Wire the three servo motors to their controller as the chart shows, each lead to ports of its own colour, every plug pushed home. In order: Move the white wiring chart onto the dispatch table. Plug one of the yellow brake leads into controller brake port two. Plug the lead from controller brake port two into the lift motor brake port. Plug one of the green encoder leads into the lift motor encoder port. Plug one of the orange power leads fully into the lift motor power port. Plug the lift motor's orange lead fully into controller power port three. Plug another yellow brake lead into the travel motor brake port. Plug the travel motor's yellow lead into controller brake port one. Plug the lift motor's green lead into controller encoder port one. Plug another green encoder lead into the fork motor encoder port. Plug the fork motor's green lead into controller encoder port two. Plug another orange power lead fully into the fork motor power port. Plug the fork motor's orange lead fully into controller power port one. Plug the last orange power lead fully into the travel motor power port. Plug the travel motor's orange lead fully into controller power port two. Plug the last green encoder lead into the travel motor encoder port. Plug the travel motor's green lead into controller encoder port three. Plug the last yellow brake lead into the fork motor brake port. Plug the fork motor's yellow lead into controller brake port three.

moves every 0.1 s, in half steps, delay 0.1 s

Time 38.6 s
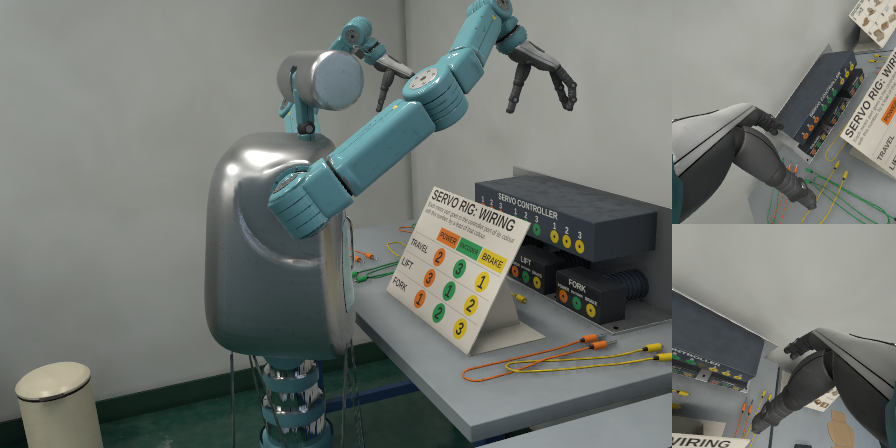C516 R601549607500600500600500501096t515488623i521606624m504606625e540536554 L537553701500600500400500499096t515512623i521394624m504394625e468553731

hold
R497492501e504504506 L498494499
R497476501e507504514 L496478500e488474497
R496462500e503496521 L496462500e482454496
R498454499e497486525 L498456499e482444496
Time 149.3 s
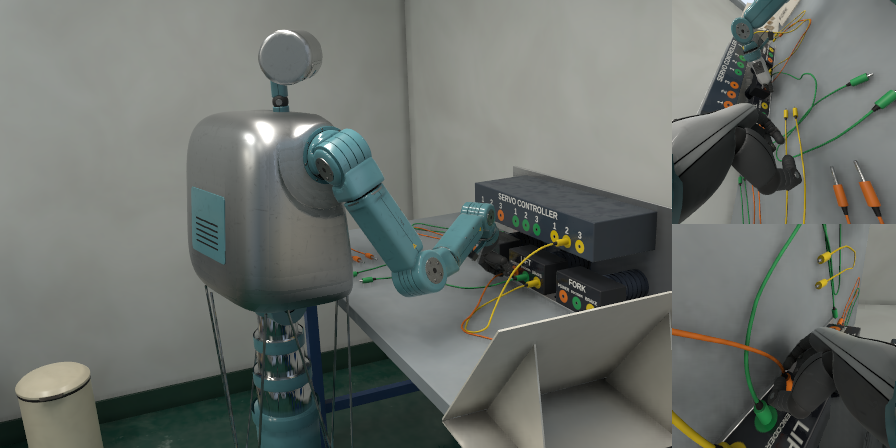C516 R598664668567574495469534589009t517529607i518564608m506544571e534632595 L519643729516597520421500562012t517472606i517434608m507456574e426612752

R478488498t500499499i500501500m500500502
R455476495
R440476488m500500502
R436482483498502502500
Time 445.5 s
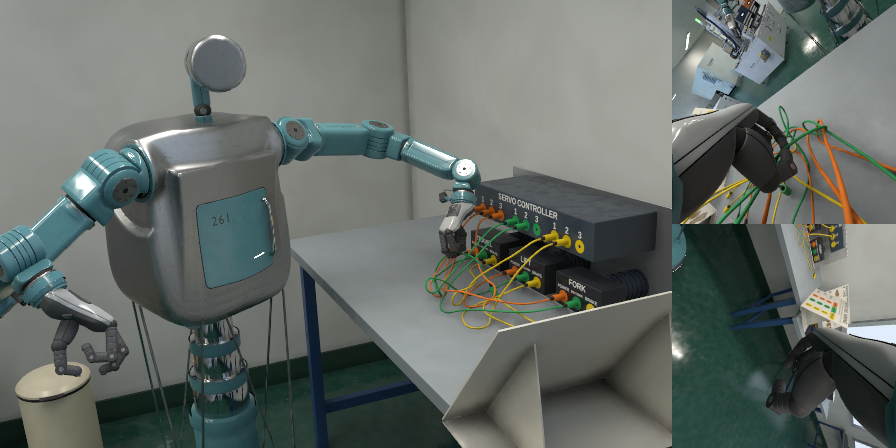C516 R397624481506586449594512531012t517528607i518566608m506544574e331609543 L565647659516598487561500579000t518463606i520449608m507456564e519577718

L517462492
L519452491
L521450492502500499500
L519448491
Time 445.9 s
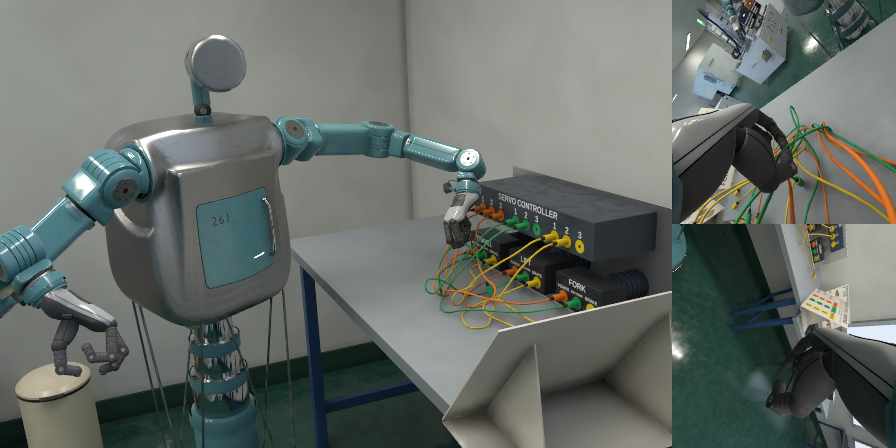C516 R397624481506586449594512531012t517528607i518566608m506544574e331609543 L568639657516598487561500579000t518463606i520449608m507455563e520576717

L517448490
L515448492
L515448492
L513448491e510490488
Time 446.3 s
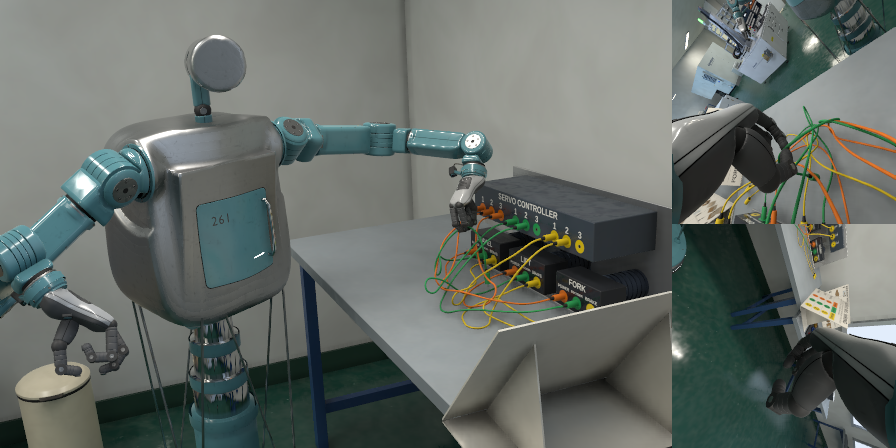C516 R397624481506586449594512531012t517528607i518566608m506544574e331609543 L572628656517598488561499579000t518463606i520449608m507455563e522576715

L511448491
L510450493
L510456495
L506472495
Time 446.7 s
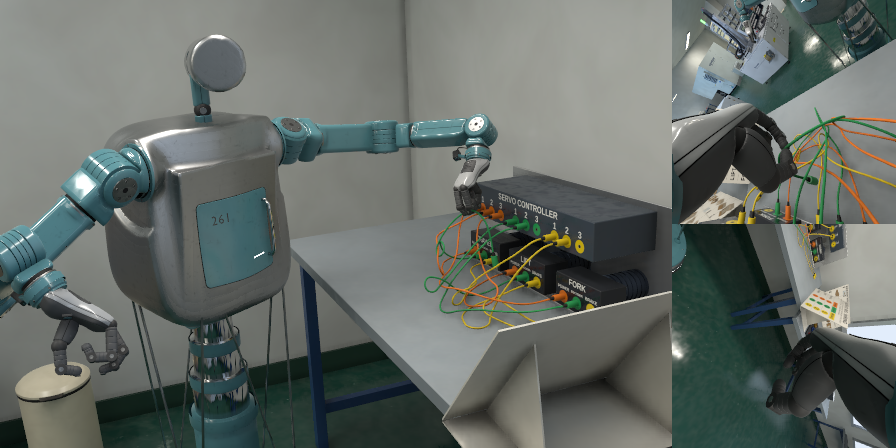C516 R397624481506586449594512531012t517528607i518566608m506544574e331609543 L574617654517598488561499579000t518463606i520449608m507455563e524575712

hold
hold
hold
hold
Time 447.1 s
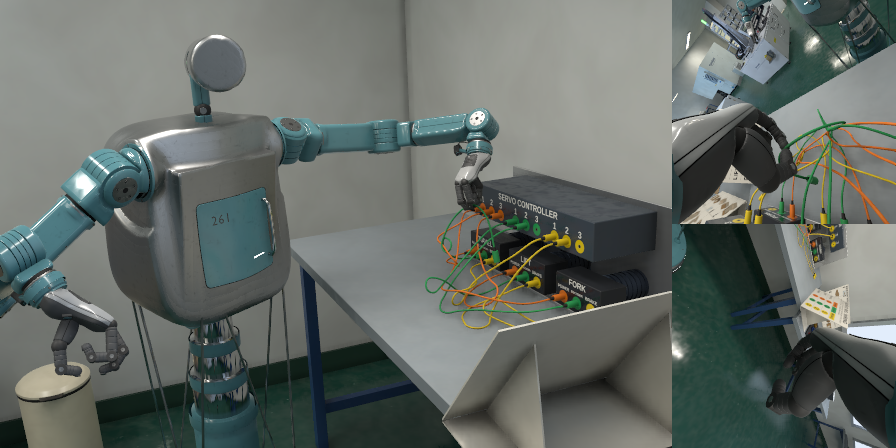C516 R397624481506586449594512531012t517528607i518566608m506544574e331609543 L575615654517598488561499579000t518463606i520449608m507455563e524574711

hold
hold
L500502500
hold
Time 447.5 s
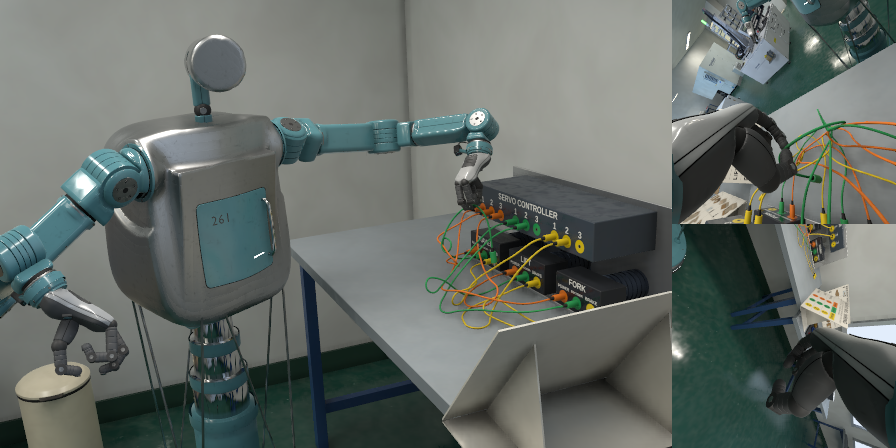C516 R397624481506586449594512531012t517528607i518566608m506544574e331609543 L575615654517598488561499579000t518463606i520449608m507455563e524574711

hold
hold
hold
hold
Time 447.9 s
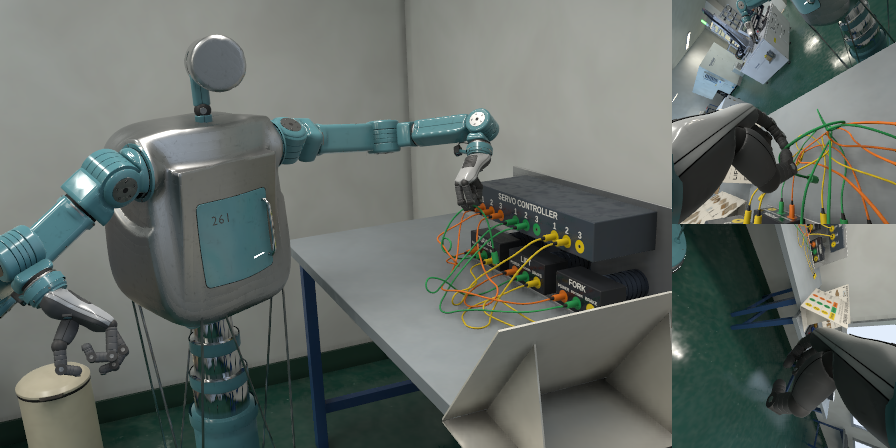C516 R397624481506586449594512531012t517528607i518566608m506544574e331609543 L575615654517598488561499579000t518463606i520449608m507455563e524574711

hold
hold
hold
hold
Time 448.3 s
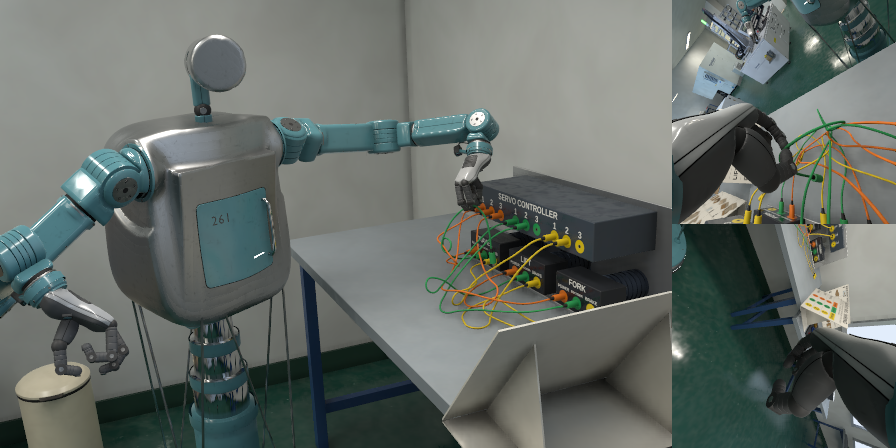C516 R397624481506586449594512531012t517528607i518566608m506544574e331609543 L575615654517598488561499579000t518463606i520449608m507455563e524574711

hold
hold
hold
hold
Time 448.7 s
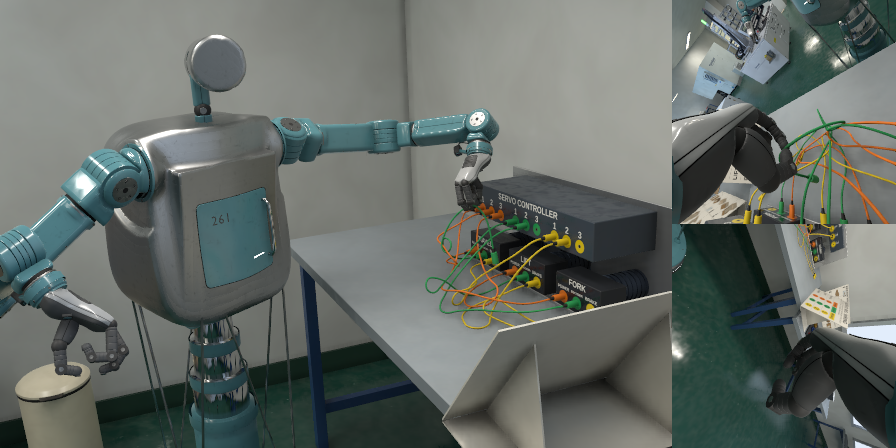C516 R397624481506586449594512531012t517528607i518566608m506544574e331609543 L575615654517598488561499579000t518463606i520449608m507455563e524574711

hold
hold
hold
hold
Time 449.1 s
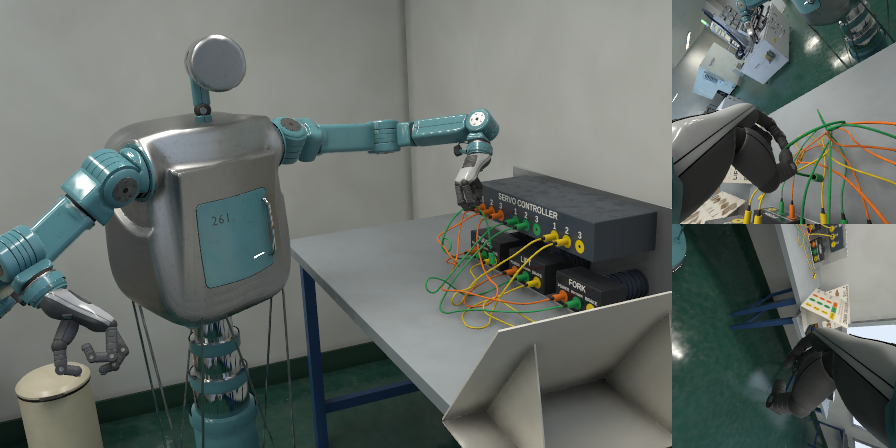C516 R397624481506586449594512531012t517528607i518566608m506544574e331609543 L575615654517598488561499579000t518463606i520449608m507455563e524574711

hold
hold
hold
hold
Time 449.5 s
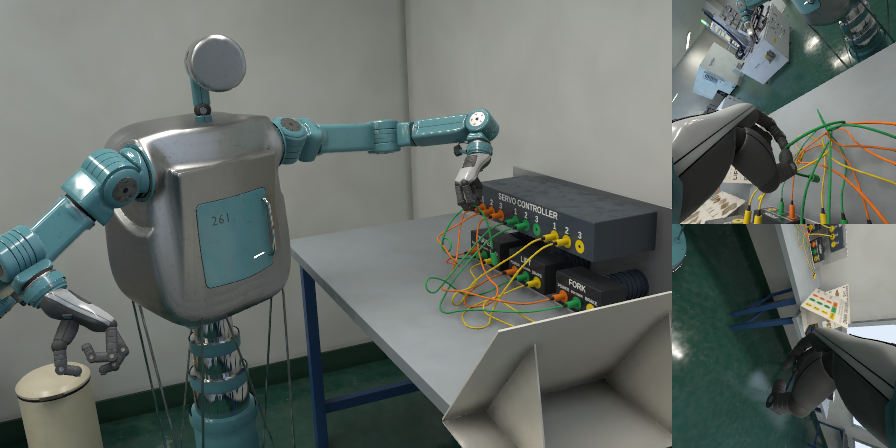C516 R397624481506586449594512531012t517528607i518566608m506544574e331609543 L575615654517598488561499579000t518463606i520449608m507455563e524574711

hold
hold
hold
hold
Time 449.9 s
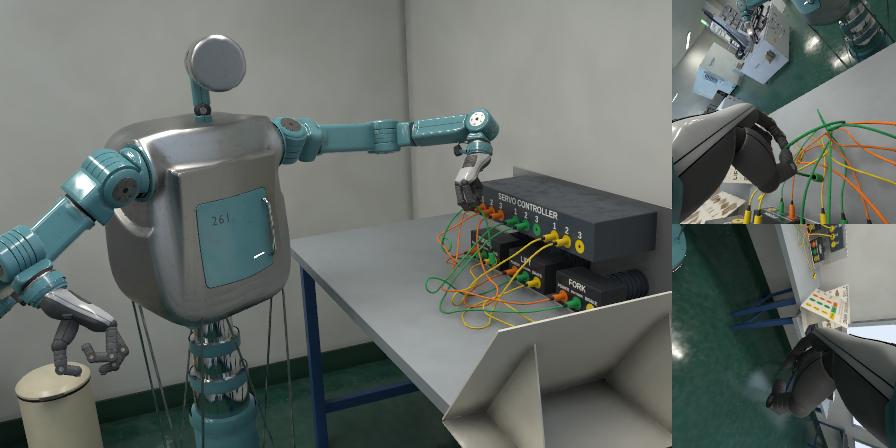C516 R397624481506586449594512531012t517528607i518566608m506544574e331609543 L575615654517598488561499579000t518463606i520449608m507455563e524574711

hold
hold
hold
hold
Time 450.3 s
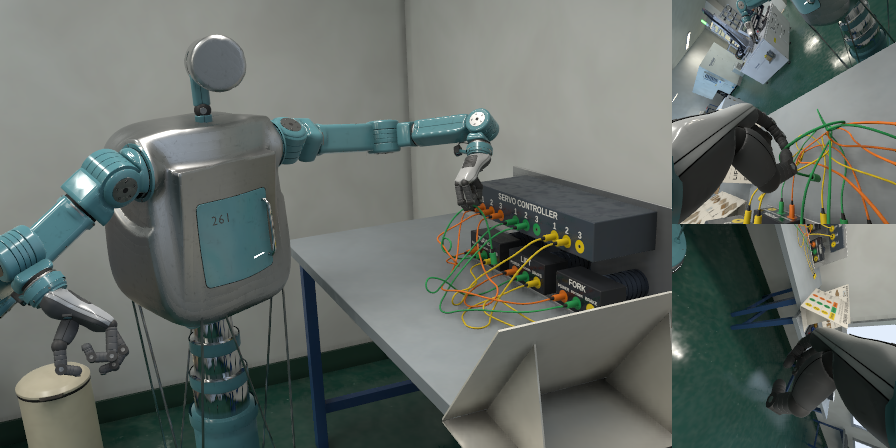C516 R397624481506586449594512531012t517528607i518566608m506544574e331609543 L575615654517598488561499579000t518463606i520449608m507455563e524574711

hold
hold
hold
L480496496500504500500
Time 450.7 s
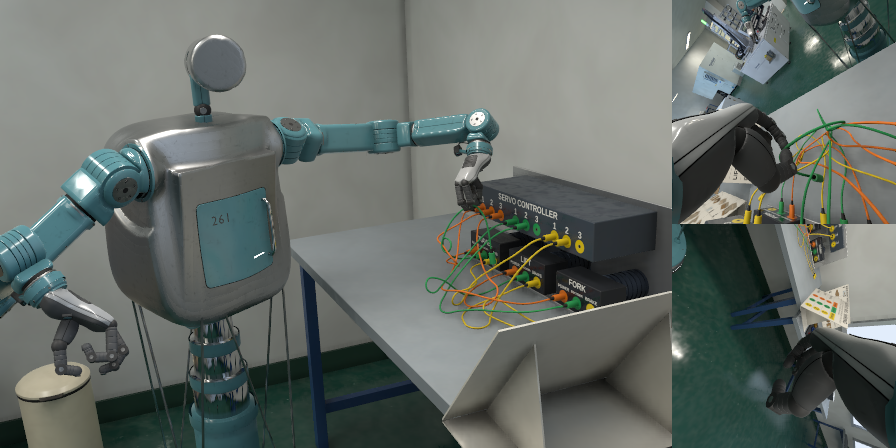C516 R397624481506586449594512531012t517528607i518566608m506544574e331609543 L575615654517598488561499579000t518463606i520449608m507455563e524574711

L460492493500506500500
L450490492500508500500
L450490494498510501500
L450494492498512501500
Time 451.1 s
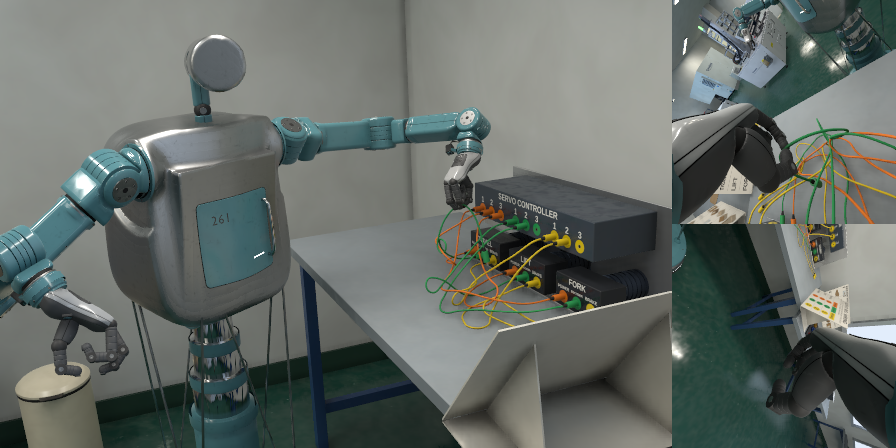C516 R397624481506586449594512531012t517528607i518566608m506544574e331609543 L567614652516598487565499576000t518463606i520449608m507455563e522572715

L448500491499512502500
L445504490499514502500
L445508488500518500500
L445512488500520500500
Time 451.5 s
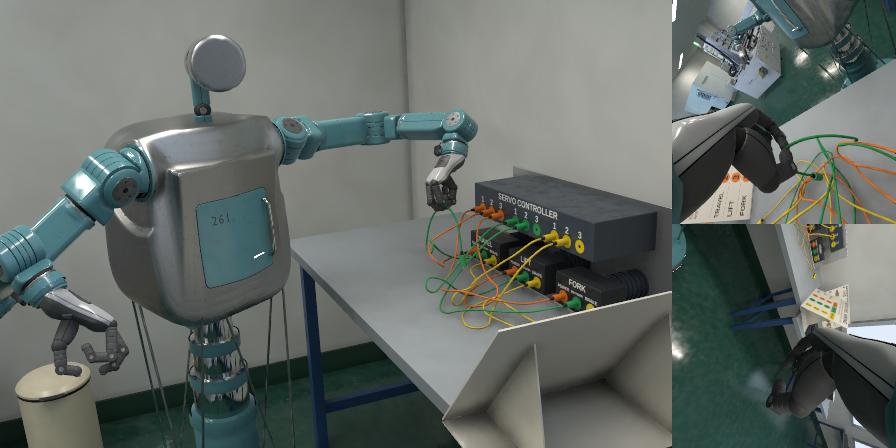C516 R397624481506586449594512531012t517528607i518566608m506544574e331609543 L555614650515598485572500570000t518463606i520449608m507455563e519569720

L445514488499518502500
L446516486499518502500
L446518485500518500500
L452522484500518500500
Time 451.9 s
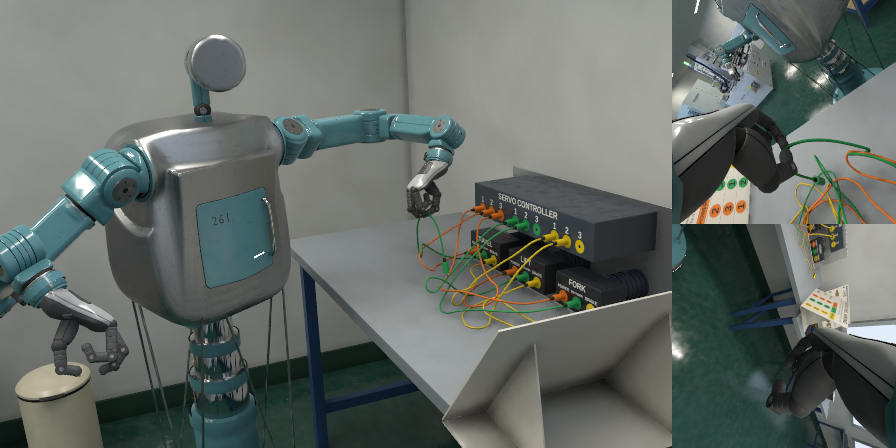C516 R397624481506586449594512531012t517528607i518566608m506544574e331609543 L544617647512598483581500559000t518463606i520449608m507455563e517568722

L457524483499518502500
L461526483499520502500
L464528481500520500500
L464530481500518500500
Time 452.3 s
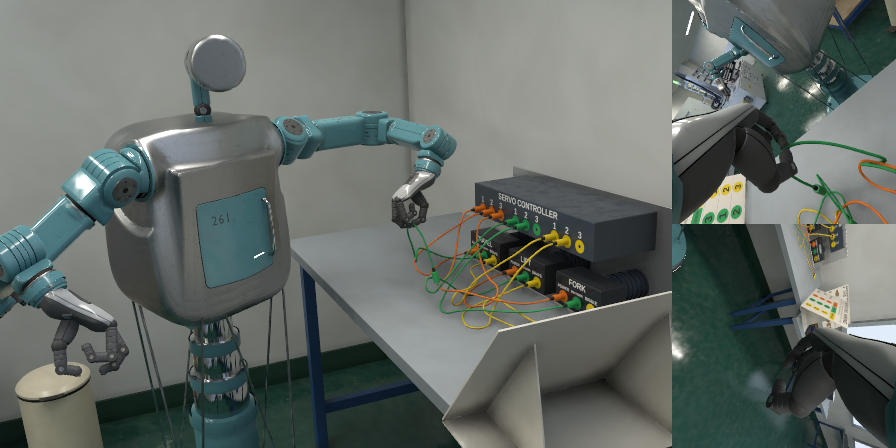C516 R397624481506586449594512531012t517528607i518566608m506544574e331609543 L535622644510598482588500547000t518463606i520449608m507455563e518569721

L464530481500518500500
L466528482500518500500
L471524483499514502500
L482514491499508502500
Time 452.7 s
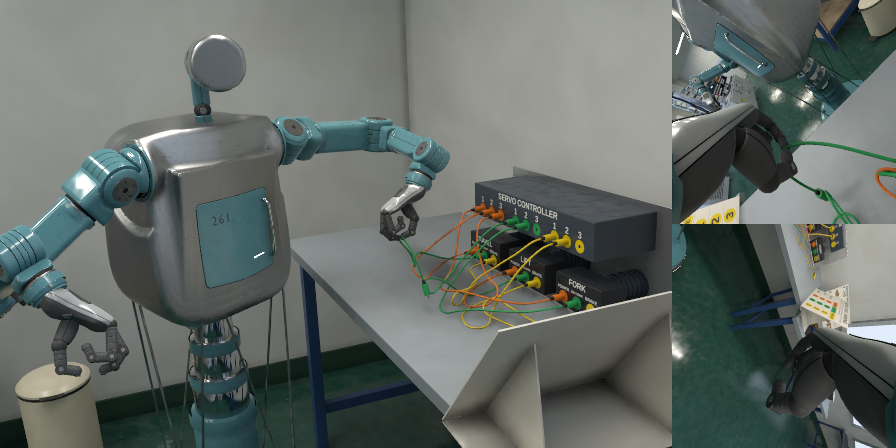C516 R397624481506586449594512531012t517528607i518566608m506544574e331609543 L527629640507598481594500535000t518463606i520449608m507455563e520573718

hold
L500500500
hold
hold
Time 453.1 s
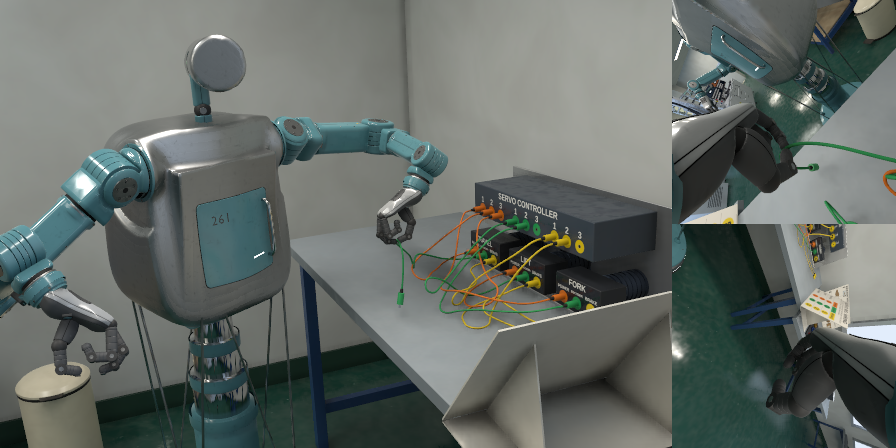C516 R397624481506586449594512531012t517528607i518566608m506544574e331609543 L526630639506598480594501533000t518463606i520449608m507455563e520575717

L500500500
hold
hold
hold
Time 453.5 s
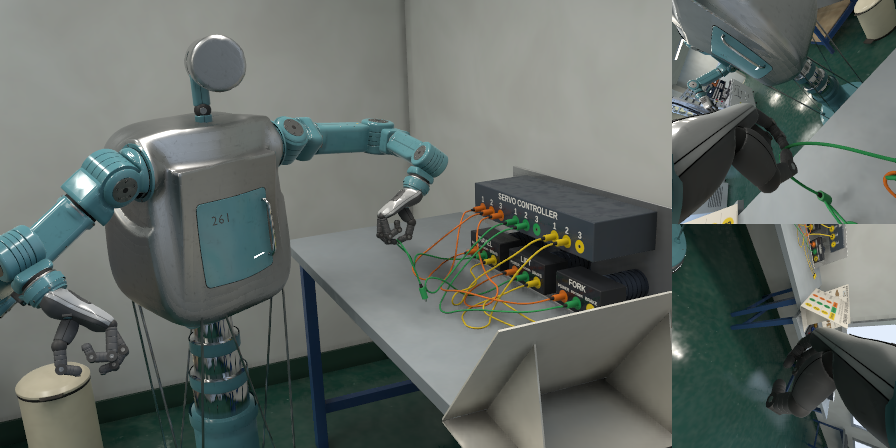C516 R397624481506586449594512531012t517528607i518566608m506544574e331609543 L526630639506598480594501533000t518463606i520449608m507455563e520575717

hold
hold
hold
hold
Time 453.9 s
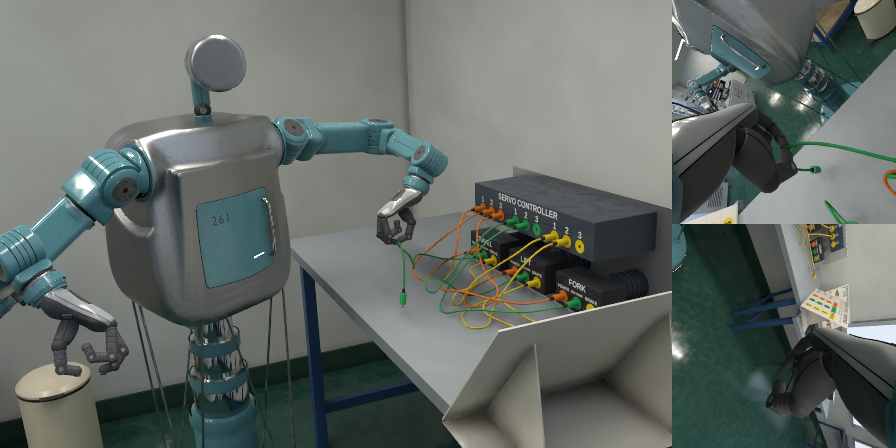C516 R397624481506586449594512531012t517528607i518566608m506544574e331609543 L526630639506598480594501533000t518463606i520449608m507455563e520575717

hold
hold
hold
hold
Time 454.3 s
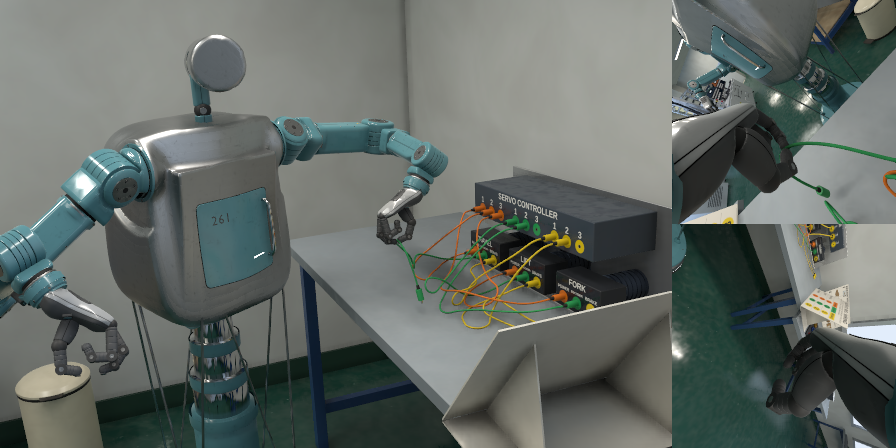C516 R397624481506586449594512531012t517528607i518566608m506544574e331609543 L526630639506598480594501533000t518463606i520449608m507455563e520575717

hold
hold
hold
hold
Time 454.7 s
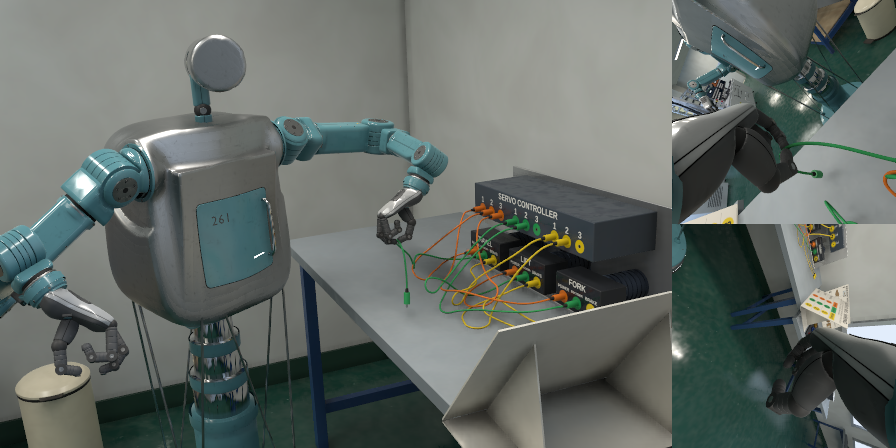C516 R397624481506586449594512531012t517528607i518566608m506544574e331609543 L526630639506598480594501533000t518463606i520449608m507455563e520575717

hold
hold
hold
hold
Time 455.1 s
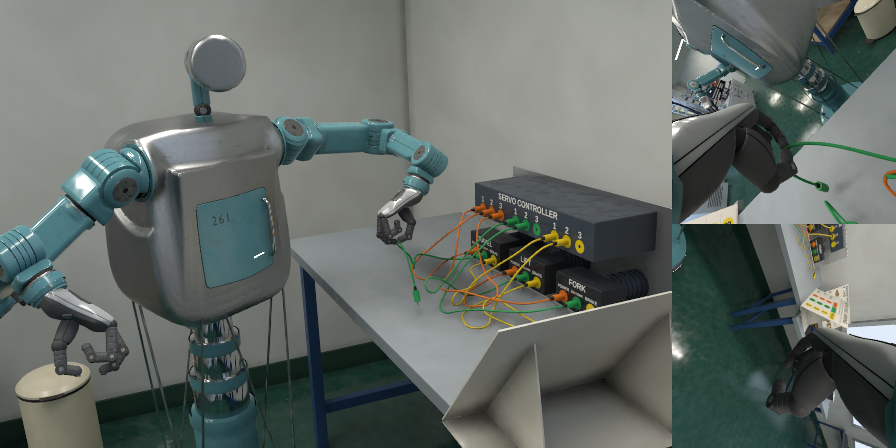C516 R397624481506586449594512531012t517528607i518566608m506544574e331609543 L526630639506598480594501533000t518463606i520449608m507455563e520575717

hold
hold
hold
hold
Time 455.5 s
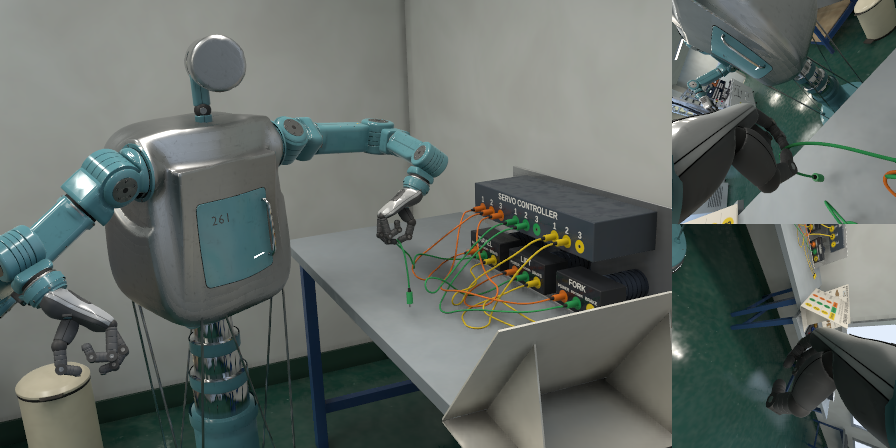C516 R397624481506586449594512531012t517528607i518566608m506544574e331609543 L526630639506598480594501533000t518463606i520449608m507455563e520575717

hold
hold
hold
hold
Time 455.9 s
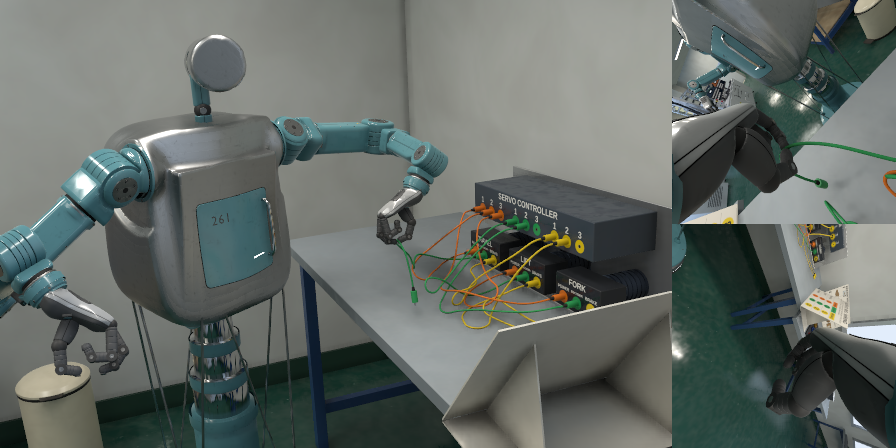C516 R397624481506586449594512531012t517528607i518566608m506544574e331609543 L526630639506598480594501533000t518463606i520449608m507455563e520575717

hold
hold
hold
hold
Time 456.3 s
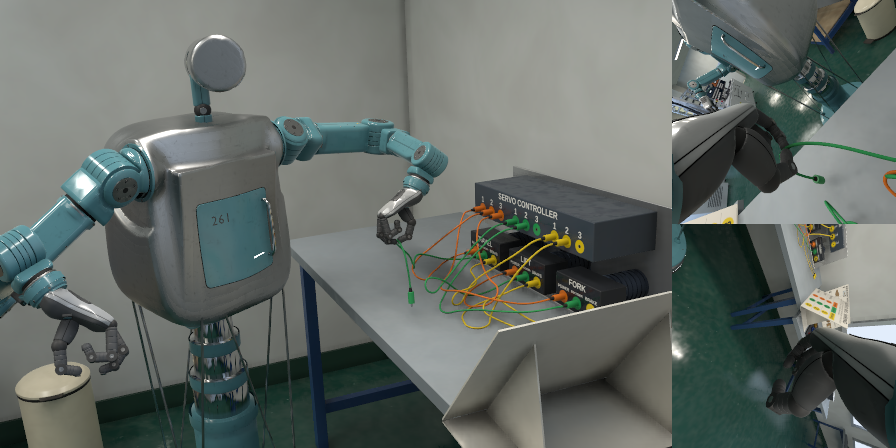C516 R397624481506586449594512531012t517528607i518566608m506544574e331609543 L526630639506598480594501533000t518463606i520449608m507455563e520575717

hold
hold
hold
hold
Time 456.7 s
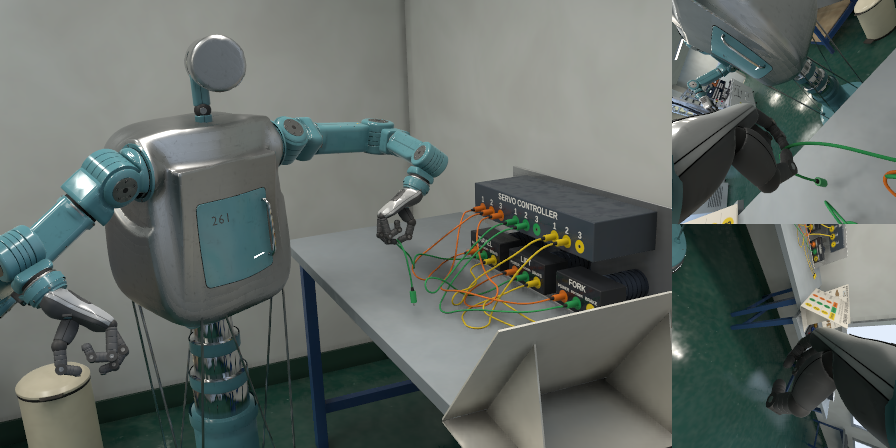C516 R397624481506586449594512531012t517528607i518566608m506544574e331609543 L526630639506598480594501533000t518463606i520449608m507455563e520575717

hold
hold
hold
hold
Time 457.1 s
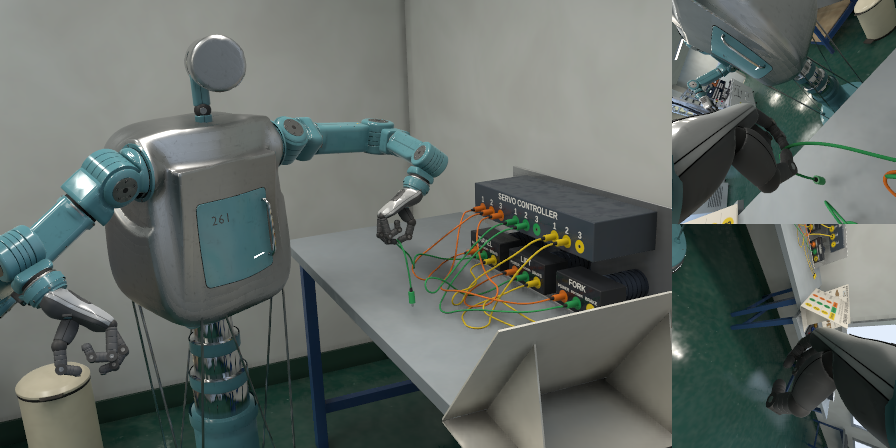C516 R397624481506586449594512531012t517528607i518566608m506544574e331609543 L526630639506598480594501533000t518463606i520449608m507455563e520575717

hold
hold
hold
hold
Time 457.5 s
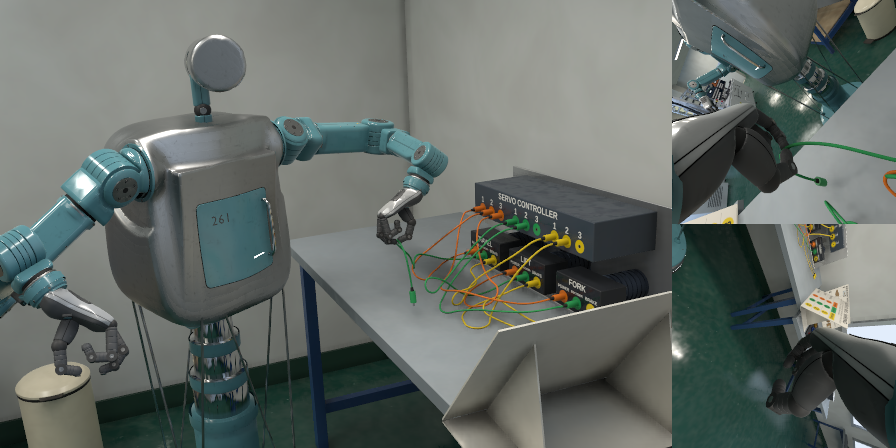C516 R397624481506586449594512531012t517528607i518566608m506544574e331609543 L526630639506598480594501533000t518463606i520449608m507455563e520575717

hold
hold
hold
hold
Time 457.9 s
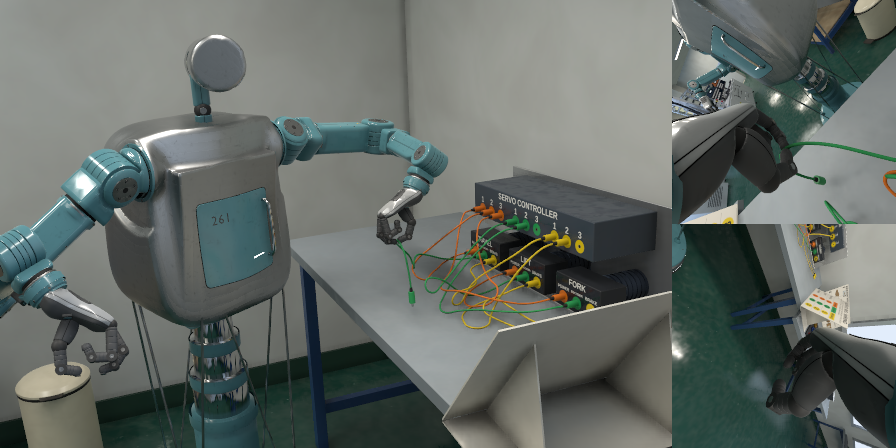C516 R397624481506586449594512531012t517528607i518566608m506544574e331609543 L526630639506598480594501533000t518463606i520449608m507455563e520575717

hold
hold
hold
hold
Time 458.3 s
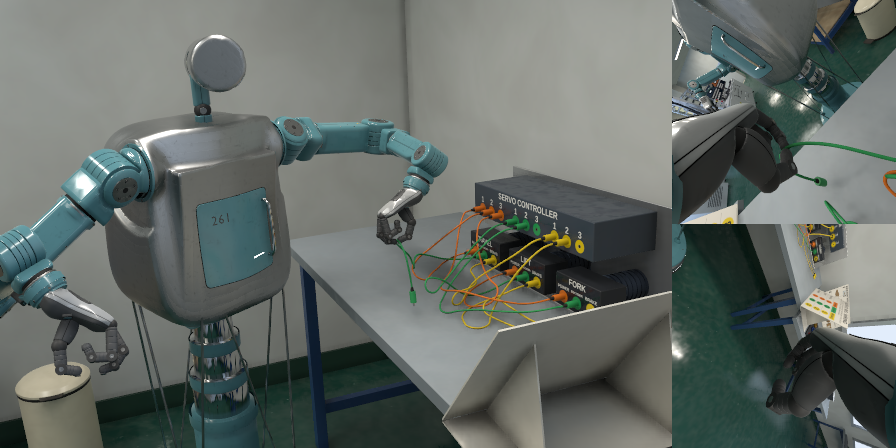C516 R397624481506586449594512531012t517528607i518566608m506544574e331609543 L526630639506598480594501533000t518463606i520449608m507455563e520575717

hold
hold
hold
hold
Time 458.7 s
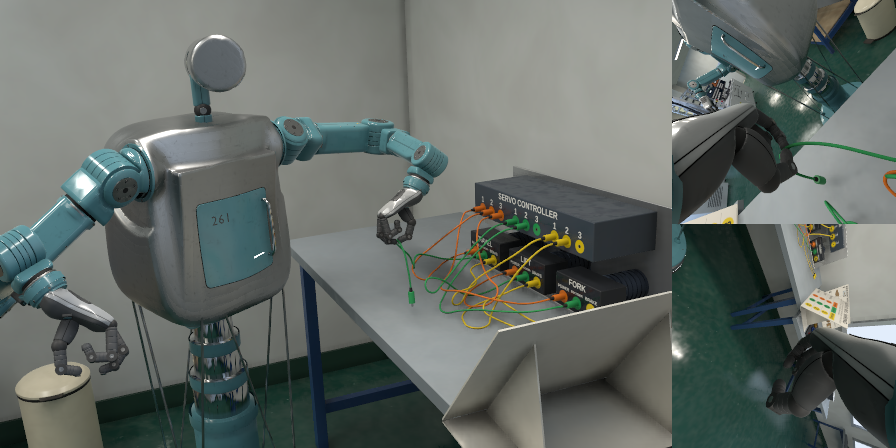C516 R397624481506586449594512531012t517528607i518566608m506544574e331609543 L526630639506598480594501533000t518463606i520449608m507455563e520575717

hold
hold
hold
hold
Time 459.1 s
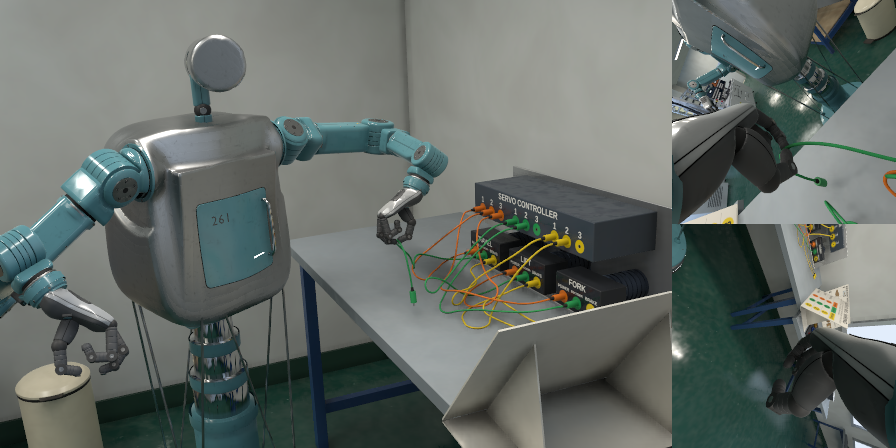C516 R397624481506586449594512531012t517528607i518566608m506544574e331609543 L526630639506598480594501533000t518463606i520449608m507455563e520575717

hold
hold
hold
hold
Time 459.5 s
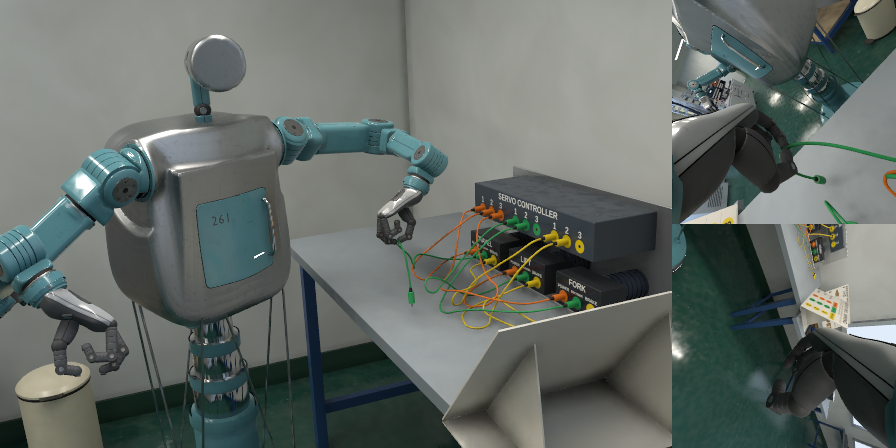C516 R397624481506586449594512531012t517528607i518566608m506544574e331609543 L526630639506598480594501533000t518463606i520449608m507455563e520575717

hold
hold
L499514489501500498500
L498526479
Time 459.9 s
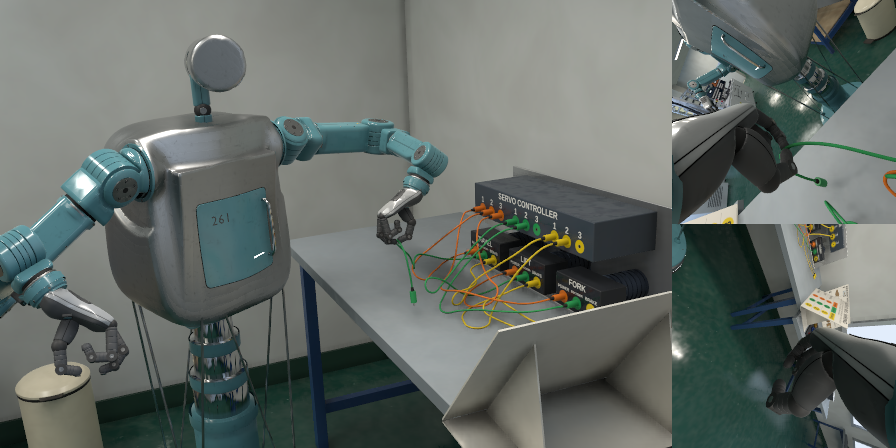C516 R397624481506586449594512531012t517528607i518566608m506544574e331609543 L526630639506598480594500533000t518463606i520449608m507455563e520575717

L499532475
L498532477
L497534482
L495538488
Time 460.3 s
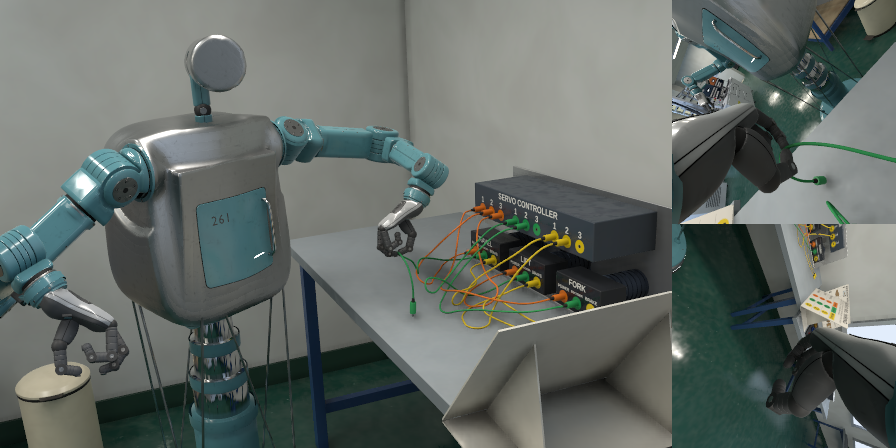C516 R397624481506586449594512531012t517528607i518566608m506544574e331609543 L525637634507598481594500533000t518463606i520449608m507455563e522580713

L493540502
L490538514499502498500
L490538522
L491538523500500500500
